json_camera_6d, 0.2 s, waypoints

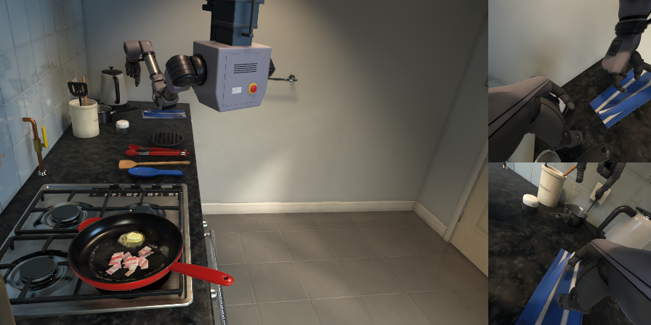R -453 -355 2044, -3 95 32, -95 7 -29, 25, tips 15 19 124, 23 74 126, 5 43 74, -11 40 66, -27 38 59. L -585 -436 1884, -10 90 43, 25 44 -86, 25, tips 15 -19 124, 23 -74 126, 5 -43 74, -11 -40 66, -27 -38 59. Base. Camera 695, 10 -90 -43
{"right": {"position": [-0.453, -0.355, 2.044], "rotation": [0.300, 0.310, -0.902, -0.953, 0.067, -0.294], "gripper": 0.025, "thumb": [0.015, 0.019, 0.124], "index": [0.023, 0.074, 0.126], "middle": [0.005, 0.043, 0.074], "ring": [-0.011, 0.040, 0.066], "little": [-0.027, 0.038, 0.059]}, "left": {"position": [-0.585, -0.436, 1.884], "rotation": [0.964, -0.020, 0.264, 0.245, 0.444, -0.862], "gripper": 0.025, "thumb": [0.015, -0.019, 0.124], "index": [0.023, -0.074, 0.126], "middle": [0.005, -0.043, 0.074], "ring": [-0.011, -0.040, 0.066], "little": [-0.027, -0.038, 0.059]}, "base": [0.000, 0.000, 0.000]}

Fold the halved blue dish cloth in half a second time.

{"right": {"position": [-0.476, -0.305, 2.064], "rotation": [0.289, 0.309, -0.906, -0.957, 0.058, -0.286], "gripper": 0.025, "thumb": [0.015, 0.018, 0.124], "index": [0.022, 0.074, 0.126], "middle": [0.005, 0.043, 0.074], "ring": [-0.012, 0.040, 0.066], "little": [-0.027, 0.038, 0.059]}, "left": {"position": [-0.585, -0.436, 1.884], "rotation": [0.963, -0.021, 0.270, 0.251, 0.446, -0.859], "gripper": 0.025, "thumb": [0.016, -0.018, 0.124], "index": [0.023, -0.074, 0.126], "middle": [0.005, -0.043, 0.074], "ring": [-0.012, -0.040, 0.066], "little": [-0.027, -0.038, 0.059]}, "base": [0.000, 0.000, 0.000]}
